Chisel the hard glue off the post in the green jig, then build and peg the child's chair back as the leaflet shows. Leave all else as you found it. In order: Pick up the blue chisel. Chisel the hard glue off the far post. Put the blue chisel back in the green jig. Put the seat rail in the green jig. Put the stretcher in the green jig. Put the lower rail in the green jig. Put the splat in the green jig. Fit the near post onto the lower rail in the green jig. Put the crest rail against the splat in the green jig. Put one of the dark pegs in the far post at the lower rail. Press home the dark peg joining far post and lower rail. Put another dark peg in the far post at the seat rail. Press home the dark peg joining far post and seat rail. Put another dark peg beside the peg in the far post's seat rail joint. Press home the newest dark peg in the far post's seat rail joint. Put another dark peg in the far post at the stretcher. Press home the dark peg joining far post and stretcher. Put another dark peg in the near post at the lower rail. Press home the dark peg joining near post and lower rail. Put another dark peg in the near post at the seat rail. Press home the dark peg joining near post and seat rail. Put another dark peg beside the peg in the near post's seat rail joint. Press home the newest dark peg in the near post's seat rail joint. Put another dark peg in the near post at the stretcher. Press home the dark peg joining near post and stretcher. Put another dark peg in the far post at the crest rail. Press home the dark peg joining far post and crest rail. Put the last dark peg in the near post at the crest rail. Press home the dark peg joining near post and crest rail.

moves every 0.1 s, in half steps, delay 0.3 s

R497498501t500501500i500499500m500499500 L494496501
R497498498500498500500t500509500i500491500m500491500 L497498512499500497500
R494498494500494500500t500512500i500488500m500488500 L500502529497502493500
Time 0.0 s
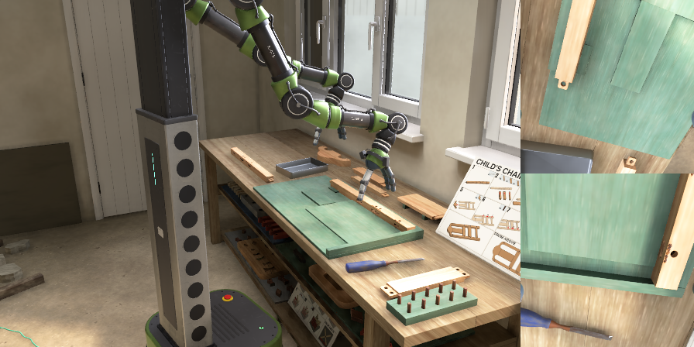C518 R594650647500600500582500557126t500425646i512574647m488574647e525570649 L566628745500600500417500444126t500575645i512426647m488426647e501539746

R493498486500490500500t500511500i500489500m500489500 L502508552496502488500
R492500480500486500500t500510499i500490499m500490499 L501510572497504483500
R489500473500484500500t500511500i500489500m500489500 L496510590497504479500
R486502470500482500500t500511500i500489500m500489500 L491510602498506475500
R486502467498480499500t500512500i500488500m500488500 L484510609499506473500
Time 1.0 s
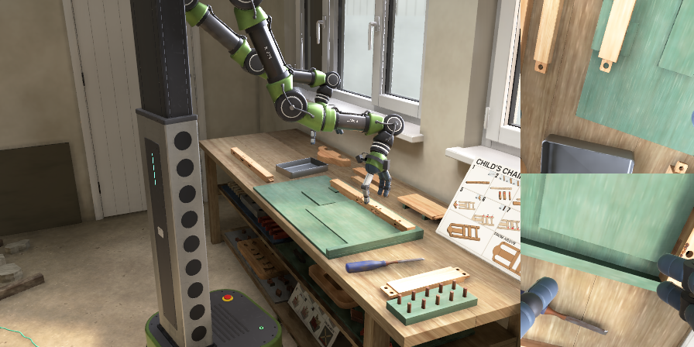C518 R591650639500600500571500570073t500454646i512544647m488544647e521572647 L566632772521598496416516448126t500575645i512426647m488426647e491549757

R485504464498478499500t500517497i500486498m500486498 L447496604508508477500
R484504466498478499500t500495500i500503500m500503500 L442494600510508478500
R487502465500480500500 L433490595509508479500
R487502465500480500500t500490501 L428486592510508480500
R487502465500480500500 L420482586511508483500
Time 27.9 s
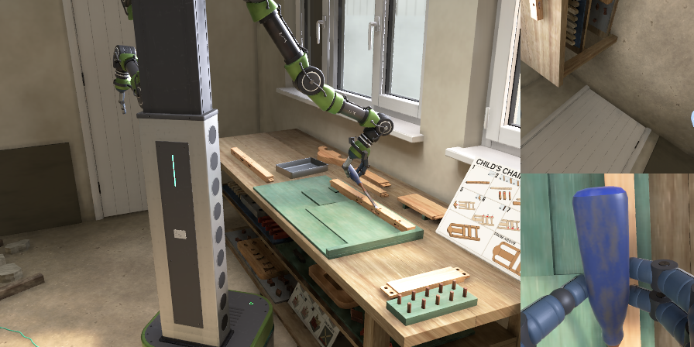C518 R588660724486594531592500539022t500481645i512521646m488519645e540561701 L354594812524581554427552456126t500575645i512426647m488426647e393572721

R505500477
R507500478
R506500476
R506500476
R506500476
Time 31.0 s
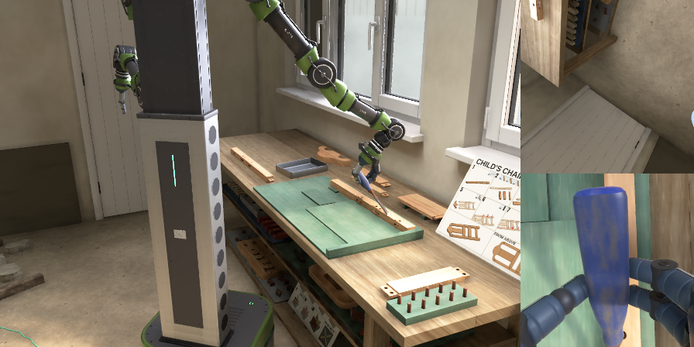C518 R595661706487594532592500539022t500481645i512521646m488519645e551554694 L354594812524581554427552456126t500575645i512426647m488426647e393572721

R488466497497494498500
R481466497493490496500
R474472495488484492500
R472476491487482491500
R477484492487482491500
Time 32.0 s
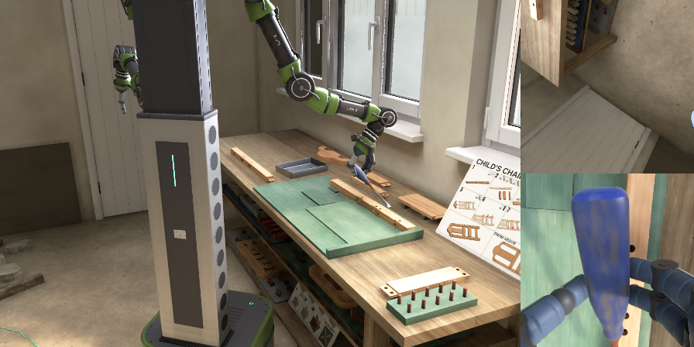C518 R590652705489597521586499550022t500481645i512521646m488520646e532565696 L354594812524581554427552456126t500575645i512426647m488426647e393572721

R498498499498500499500
hold
hold
hold
R494504494497498498500
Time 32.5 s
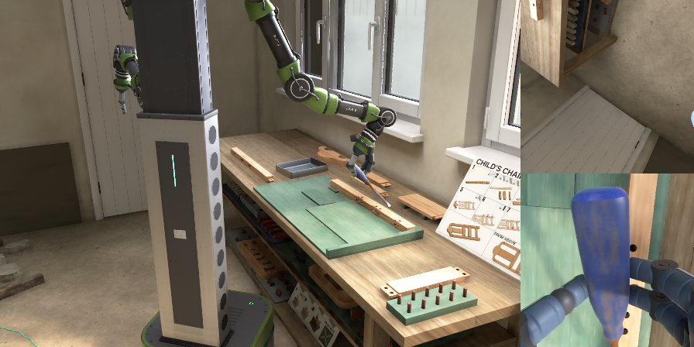C518 R590652705489597520586499551022t500481645i512521646m488520646e531565696 L354594812524581554427552456126t500575645i512426647m488426647e393572721

R489510491493494496500
R483518489487492491500
R476524489484488487500
R472532484481486485500
R470536480479484484500
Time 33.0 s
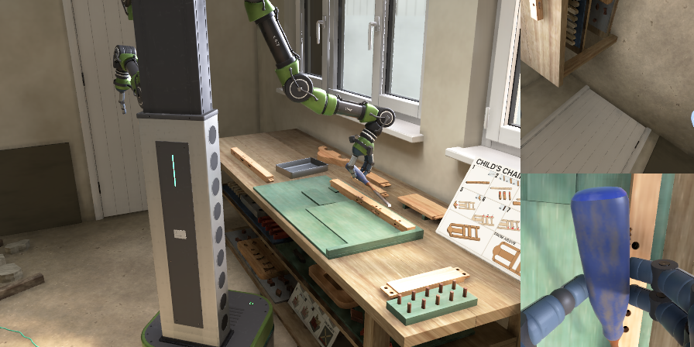C518 R589653704490598518585499553022t500481645i512521646m488520646e530566696 L354594812524581554427552456126t500575645i512426647m488426647e393572721

R470540480477484485500
R467540481477484485500
R464538479479484484500
R457536474483484486500
R448534471486484488500
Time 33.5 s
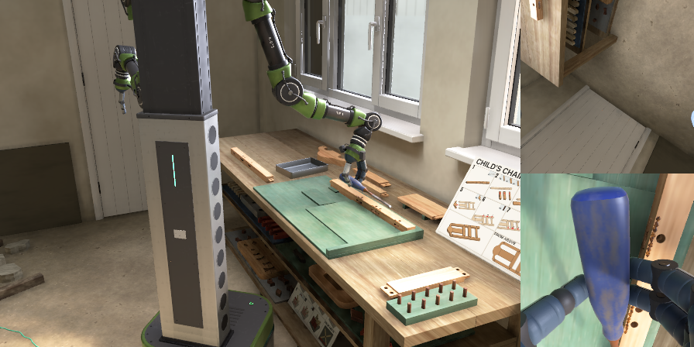C518 R584660701498600504580499560022t500481645i512521646m488520646e521569697 L354594812524581554427552456126t500575645i512426647m488426647e393572721

R441534469491484492500
R436534466493484493500
R436532466494484494500
R436532466494486494500
R439532469494486494500
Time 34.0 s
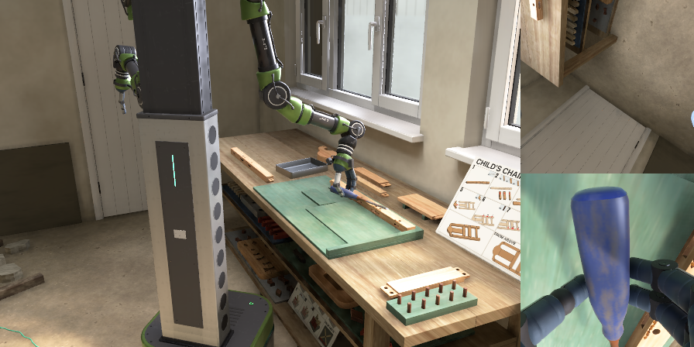C518 R574669695508599492571500570022t500481645i512521646m488520646e509571697 L354594812524581554427552456126t500575645i512426647m488426647e393572721

R450536474496488495500
R464540481498492496500
R479542489
R491536496498498499500
R497524498
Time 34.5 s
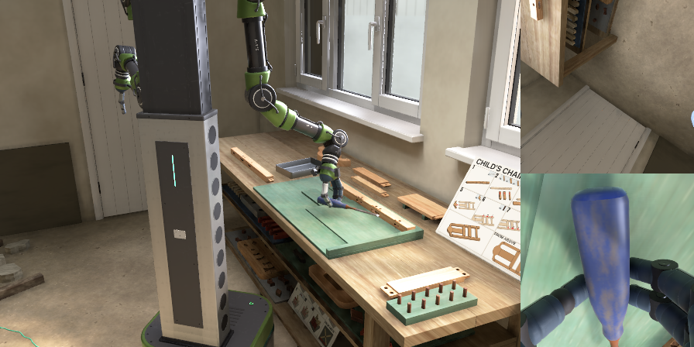C518 R562676688513599489564500577022t500481645i512521646m488520646e497573694 L354594812525581554427552456126t500575645i512426647m488426647e393572721

R501512498
R499506497
hold
R498502499
R501502498
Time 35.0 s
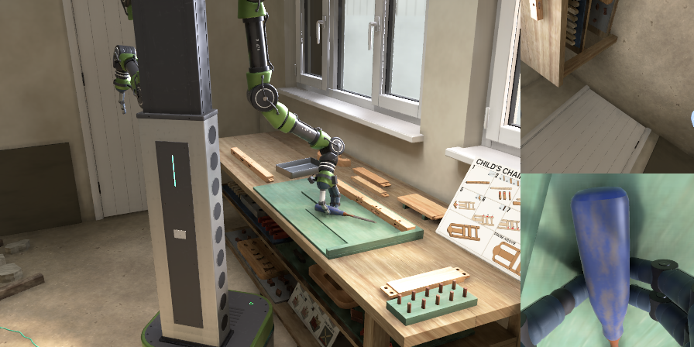C518 R561682688514598489563500578022t500481645i512521646m488520646e498573694 L354594812524581554427552456126t500575645i512426647m488426647e393572721

hold
hold
hold
hold
hold
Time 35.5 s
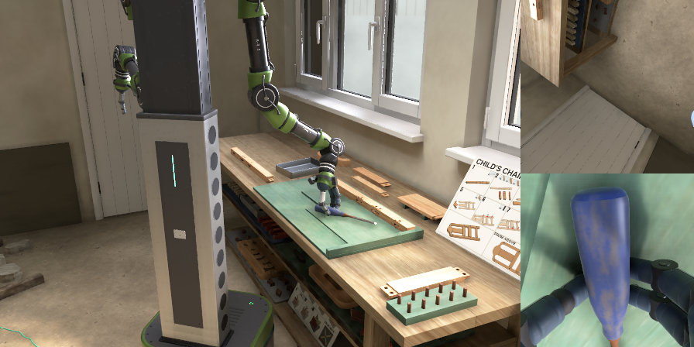C518 R561683687514598489563500578022t500481645i512521646m488520646e499573694 L354594812525581554427552456126t500575645i512426647m488426647e393572721

R500500500
R500502500
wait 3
R501502498t500516494i500485495m500487496
Rt500500501i500499500m500499500
Rt500499500i500501500m500501500
Rt500498500i500503500m500503500
Rt500497499i500504500m500504500
Rt500491499i500508500m500508500
Rt500487500i500514501m500510501
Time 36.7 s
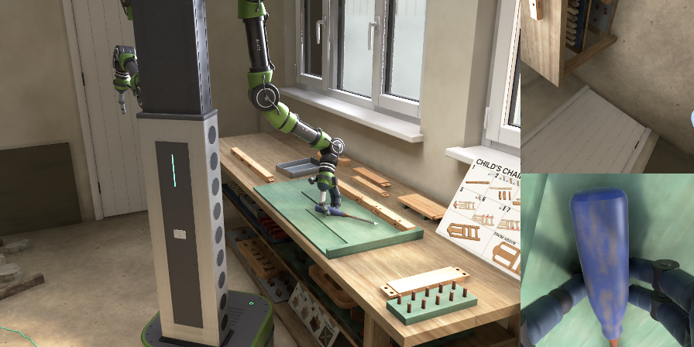C518 R561683687514598488563500578026t500478646i512523646m488521646e500573695 L354594812525581554427552456126t500575645i512426647m488426647e393572721

Rt500490500i500515501
Rt500495500i500514501
Rt500499500i500512501m500502500
hold
hold
